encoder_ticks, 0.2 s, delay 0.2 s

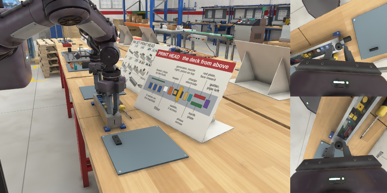R joints 119 44 -123 118 -70 12 -146, 422 -188 981, 0 0 -100, 81 59 0, 25. L joints 115 29 -114 115 -71 15 148, 415 96 995, -1 0 -100, 43 90 0, 36. Torso joints 755. Base. Camera 246 -1001 1329, 33 88 -34, 94 -35 0
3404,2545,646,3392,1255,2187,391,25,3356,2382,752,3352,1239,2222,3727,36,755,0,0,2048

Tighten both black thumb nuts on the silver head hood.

3400,2545,643,3391,1258,2185,389,0,3356,2381,752,3351,1238,2223,3727,36,755,0,0,2048
